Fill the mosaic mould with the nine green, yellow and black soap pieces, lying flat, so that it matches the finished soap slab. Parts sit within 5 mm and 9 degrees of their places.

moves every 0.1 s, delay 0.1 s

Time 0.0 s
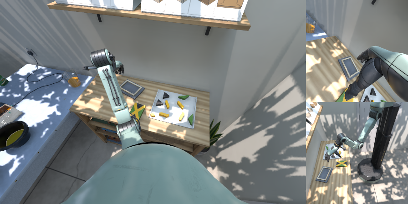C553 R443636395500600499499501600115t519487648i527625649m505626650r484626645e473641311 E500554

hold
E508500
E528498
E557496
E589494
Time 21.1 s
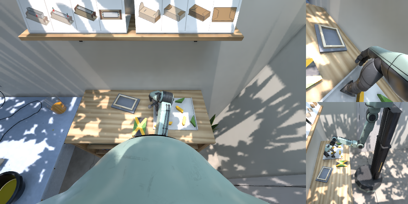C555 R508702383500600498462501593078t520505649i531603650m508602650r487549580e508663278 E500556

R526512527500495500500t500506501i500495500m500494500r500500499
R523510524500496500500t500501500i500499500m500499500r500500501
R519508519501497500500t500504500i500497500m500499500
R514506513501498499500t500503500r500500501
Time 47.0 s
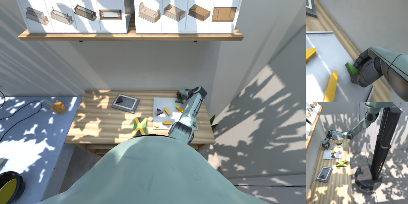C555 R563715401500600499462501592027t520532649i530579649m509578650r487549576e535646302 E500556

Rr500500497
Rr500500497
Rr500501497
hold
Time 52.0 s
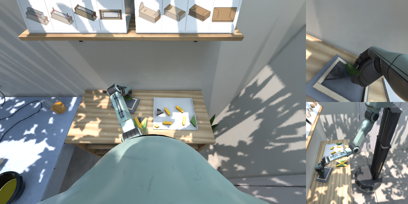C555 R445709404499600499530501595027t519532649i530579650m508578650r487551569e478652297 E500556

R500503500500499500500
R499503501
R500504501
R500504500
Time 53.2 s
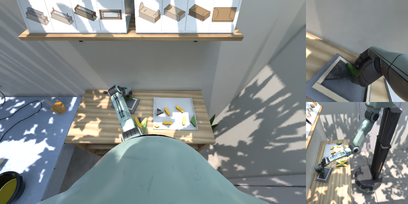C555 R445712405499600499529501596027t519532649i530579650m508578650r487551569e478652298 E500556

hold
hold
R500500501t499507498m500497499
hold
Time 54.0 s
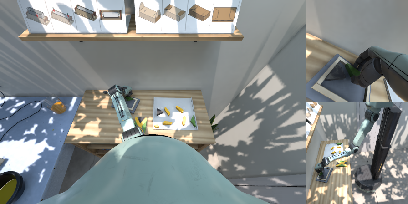C555 R445712406499600499529501596026t518532648i530578650m508576650r487551569e478651298 E500556

Rt501505499
Rt500502500m500499500
Rt500499500i500501500m500501500
hold
Rt500499500i500502500m500502500
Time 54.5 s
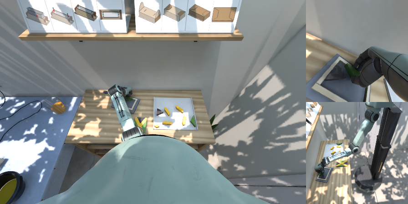C555 R445712406499600499529501596027t518531649i530578650m508576650r487551569e478651298 E500556

Ri500502500m500502500
Rt500498499i500504500m500504500
Rt500494499i500507500m500509500r500499503
Rt501489499i500510500m500512500r500499506
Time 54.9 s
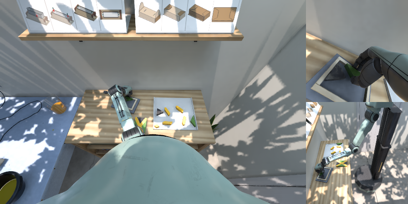C555 R445712406499600499529501596033t518529648i530581650m508580650r487551569e478651298 E500556

Rt501488500i500511500m500513500r500498508
Rt501489500i500512500m500512500r500499507
Rt501493501i500509500m500509500r500499505
hold
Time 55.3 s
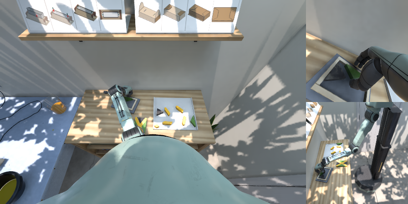C555 R445712406499600499529501596061t519515648i530595650m508595650r487548578e478651298 E500556

Rt500499500
hold
Rt500501500
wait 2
R500497500
R500493500
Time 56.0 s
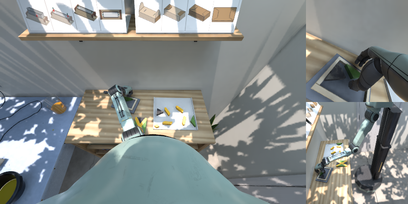C555 R445712406499600499529501596065t519514649i530598650m508599650r487548579e478651298 E500556

R500488500
R502485499500499500500
R512485494500495500500
R524487489500492500500
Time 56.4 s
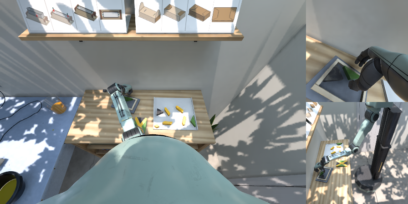C555 R448706405499600499526501597065t520514649i530598650m508599650r487548579e480653296 E500556

R533491485500490500500
R537494483499489500500
R538499482499489500500
R539502482500488500500
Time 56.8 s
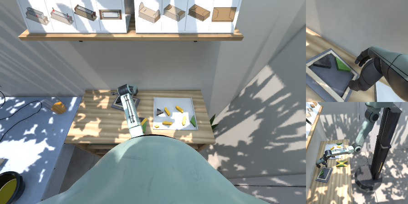C555 R463703397499600499510501600065t520514649i530598650m508599650r487548579e489660287 E500556

R539503481500488500500
R539502481499489500500
R540502482499489500500
R540502482500489500500
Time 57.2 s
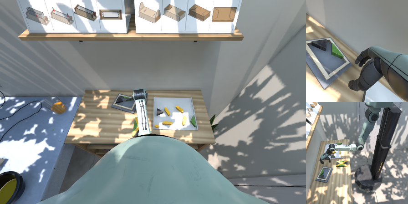C555 R480704389499600499491501600065t520514649i530598650m508599650r487548579e498664277 E500556

R539502482500489500500
R539502482499488500500
R539503482499488499500
R539503482500489499500
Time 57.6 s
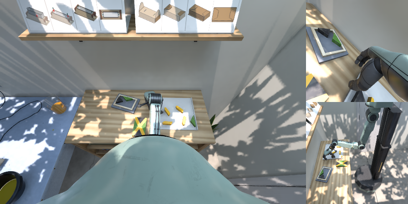C555 R498705381500600499473501596065t520514649i530598650m508599650r487548579e504666270 E500556

R537504483499490500500
R533506485499491500500
R524508490499494500500
R515510494499497500500
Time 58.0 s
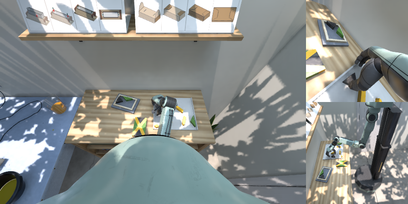C555 R512707374499600499461501592065t520514649i530598650m508599650r487548579e507666268 E500556

R509508497500498499500
R505505498
R502503499
R501501499
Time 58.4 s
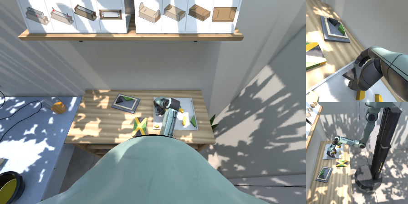C555 R515710373500600499459501591065t520514649i530598650m508599650r487548579e507666267 E500556

hold
hold
R500502500
R500503501
R500505500
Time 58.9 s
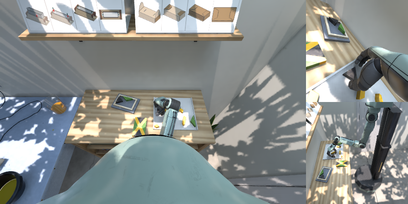C555 R515710373500600499459501591065t520514649i530598650m508599650r487548579e507666267 E500556

R500507500
R500508500
R500507500
R500506500
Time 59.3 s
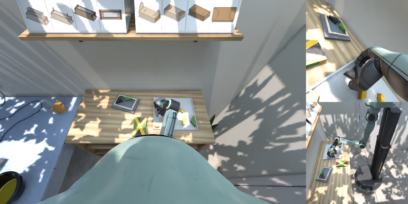C555 R515713373500600499459501591065t520514649i530598650m508599650r487548579e507666267 E500556

R500505500
R500504500
R500503500
hold
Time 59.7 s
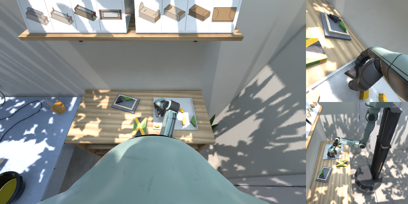C555 R515715373500600499459501591065t520514649i530598650m508599650r487548579e507666266 E500556

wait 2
Rt500504500i500496500m500497500
Rt500505500i500495500m500495500
Rt500505500i500495500
Rt500504500i500495500m500495500
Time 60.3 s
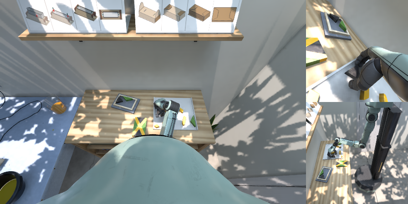C555 R515716373500600499459501591058t520517649i530595650m508595650r487548579e507666266 E500556

Rt500504500i500496500m500495500
Ri500496500m500495500
Rt500504500i500496500m500495500
Rt500504500i500496500m500495500
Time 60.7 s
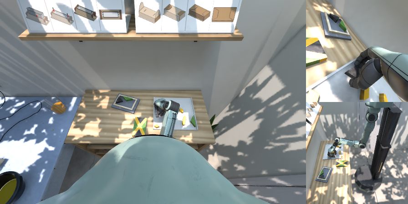C555 R515716373500600499459501591049t520521649i530590650m508590650r487548579e507666266 E500556

Rt500504500i500496500m500495500
Rt500504500i500496500m500495500
Rt500504500i500496500m500495500
Rt499500500i500496500m500495500
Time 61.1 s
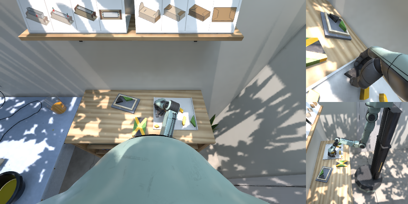C555 R515716373500600499459501591040t520525649i530585650m508584650r487548579e507666266 E500556

Rt500502500i501500500m501500500
Rt500505499i500499500m500500499r500501497
Rr500500496
Rt500507499i499497500m500497499
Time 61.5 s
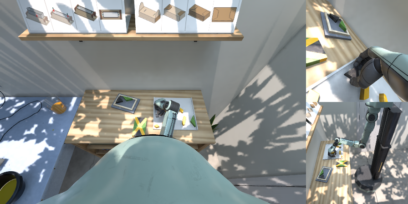C555 R515716373500600499459501591038t520526649i531585650m508583650r487549578e507666266 E500556

Rt500505499r500500497
Rr500500497
Rr500501497
hold
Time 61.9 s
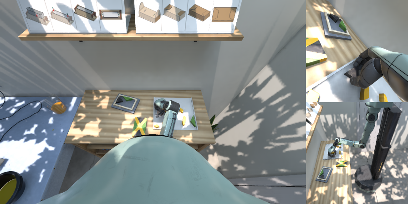C555 R515716373500600499459501591037t520527648i531584650m508583650r487549574e507666266 E500556

hold
Rt501505499r500501499
hold
hold
hold
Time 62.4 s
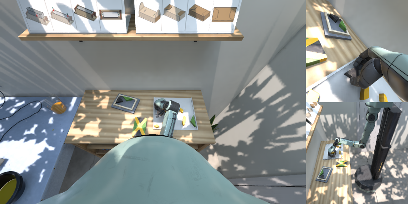C555 R515716373500600499459501591037t520527648i531584650m508583650r487550572e507666266 E500556

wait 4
R500499500
R500496500
R500493500
R500491500
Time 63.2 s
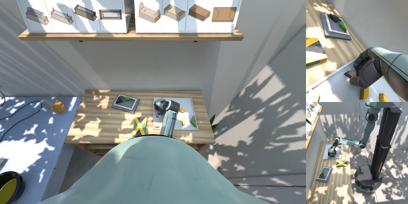C555 R515714373500600499459501591037t520527648i531584650m508583650r487550572e507666266 E500556

R496488501500498500500
R490484502500497500500
R486482504500496500500
R482482505499494500500
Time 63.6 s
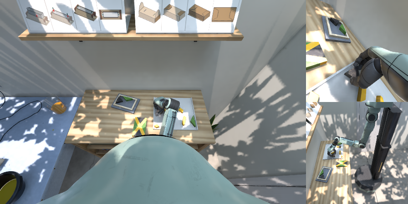C555 R512709374500600499457501590037t520527648i531584650m508583650r487550572e507666268 E500556

R474488509499489501500
R466496512500485501500
R464499513500484500500
R464498513500484500500
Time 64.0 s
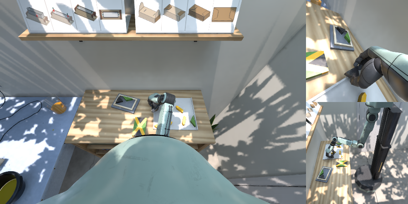C555 R500705378501600499441502581037t520527648i531584650m508583650r487550572e506664276 E500556

R464498514500484501500
R464498514500484501500
R464498514500484500500
R463498514500484501500
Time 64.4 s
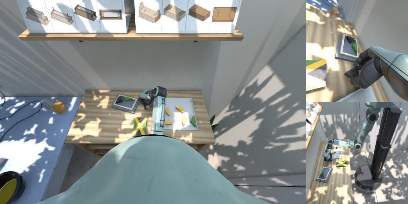C555 R484704385501600498423502564037t520527648i531584650m508583650r487550572e504660287 E500556

R463499513500484501500
R465499512501484501500
R468501511501486501500
R471503509500488500500
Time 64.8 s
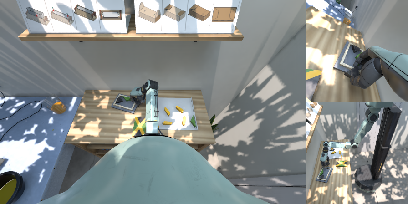C555 R468704391501600499410502543037t520527648i531584650m508583650r487550572e499654298 E500556

R474506507500490500500
R478507506501492501500
R487508503501495501500
R493506502
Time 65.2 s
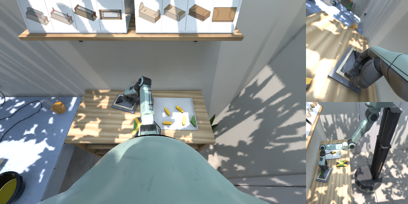C555 R458707394501600499404502529037t520527648i531584650m508583650r487550572e496650305 E500556

R497505500
R499503500500500500500
hold
R500500501
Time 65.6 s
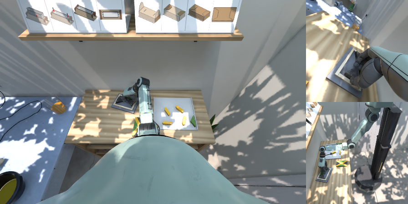C555 R456709394501600499404502529037t520527648i531584650m508583650r487550572e495650305 E500556

hold
hold
R500501500
R500502500500501500500
R500503500
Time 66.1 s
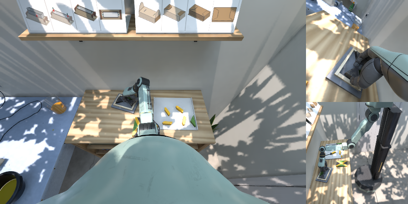C555 R456709394501600499404501529037t520527648i531584650m508583650r487550572e495650305 E500556

R500505499500501500500
R500505499
R500505500
R501504500
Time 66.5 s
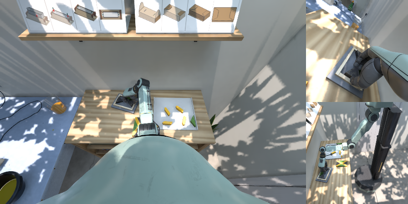C555 R456711394501600499405502530037t520527648i531584650m508583650r487550572e495650305 E500556

hold
R501501499
R501501499
R502500499
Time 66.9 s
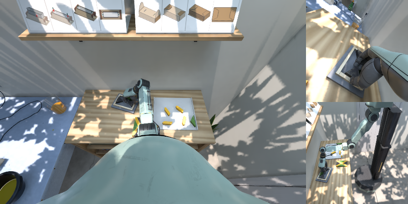C555 R457712394501600499405501530037t520527648i531584650m508583650r487550572e496650305 E500556

hold
R501500500
Rt500502500i500497499m500498500
hold
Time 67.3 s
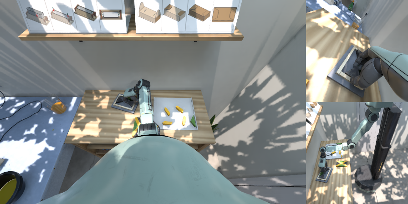C555 R457712394501600499405501530035t520529648i531584650m508582650r487550572e496650305 E500556

hold
Rt500501500i499499500m500499500
Rt500500499i500500501m500500499
Rt500499500i500501501m500501500
Ri500501500
Rt500498500i500501499m500501500
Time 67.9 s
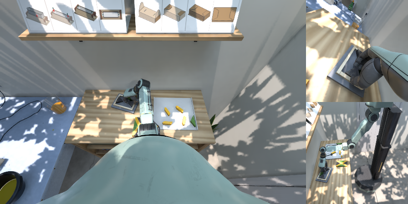C555 R457712394501600499405502530037t520528648i531585651m508584650r487550572e496650305 E500556

Ri500502499m500502500
Rt500496500i499505500m500505500
Rt500497500i499505500
Rt500499500i499503500
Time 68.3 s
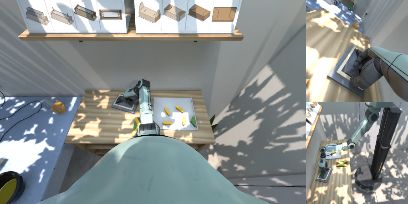C555 R457712394501600499405502530043t520525648i531588650m508587650r487550572e496651304 E500556

Rt500499501i500501500m500502500r500499504
Rt500499501r500499506
Rt499498501i500499500r500499506
Rr500499504
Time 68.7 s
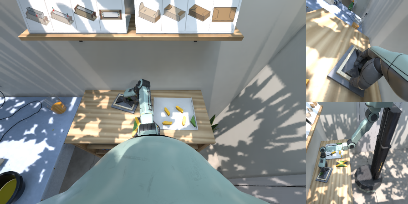C555 R457712394501600499405501530047t520524649i530590650m508590650r487549576e496651304 E500556

hold
Rr500500502
hold
R501500500
R502500499
hold
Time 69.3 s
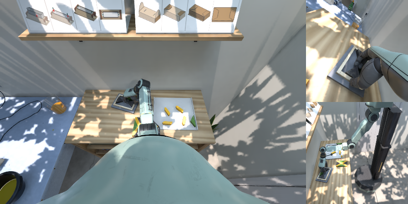C555 R457712394501600499405501530048t519523649i530590650m508590650r487549580e496651304 E500556

R501500499
R501500499
R501500500
R501500500
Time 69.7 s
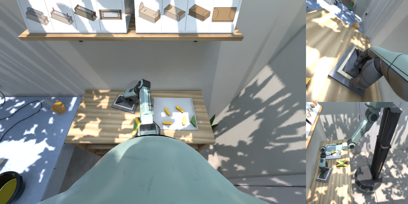C555 R458712393501600499405501530048t519522649i530590650m508590650r487549580e496651304 E500556

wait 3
R501500500
R502500499i501500500
hold
hold
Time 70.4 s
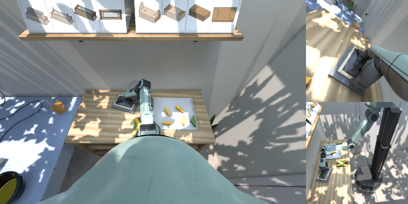C555 R459712393501600499405501530049t519522649i531590650m508591650r487549580e496651304 E500556

Rm501499500
hold
Ri499499499m501498499
Rm500498499
hold
R499499500i499499500m500498500
R499496500
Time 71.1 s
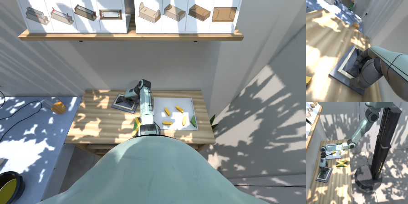C555 R458712393501600499405501530048t519522649i531590649m508590650r487549580e496651304 E500556

R499492500m500498500
R499489500
R500487500i501500500m500501500
R509486500500501500500
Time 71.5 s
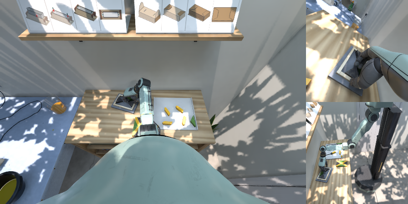C555 R458708393501600499405501530047t519522649i530589649m508588650r487549580e496651304 E500556

R518486499500503500500
R521487498500503500500
R520489498500502500500
R515492499499502500500
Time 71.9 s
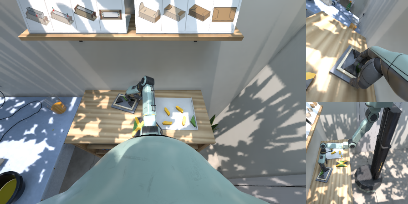C555 R466702393501600500406501534048t519522649i531589649m508590650r487549580e499653302 E500556

R510495499
hold
R501499500500500500500
hold
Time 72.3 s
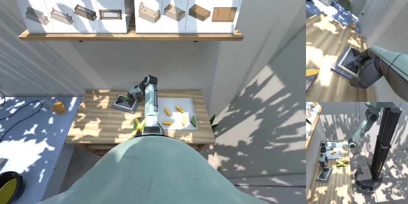C555 R469701392501600499406501535048t519522649i531589649m508590650r487549580e500653301 E500556

hold
R505500496500503500500t500503499i500499500m500498500
R512500492500507500500i500500501m500499500
R519500488500511500500t500506499i499499500m500498499r500500498
R524500484500514500500t500501500i500498500m500498500r500499500
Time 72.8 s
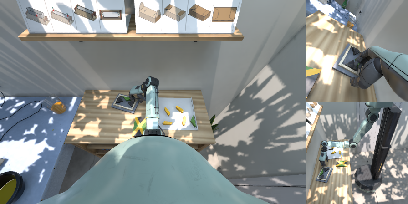C555 R474700389501600499410501544044t519526648i531589650m508588649r487549580e502656296 E500556

R525500483500516500500t500501500i500498500m500499500
R525500483500516500500t500502500i500498500m500498500r500500497
R524501484500515499500t500499500i500501500m500501500r500501500
R524501484499515499500i500499500m500500501
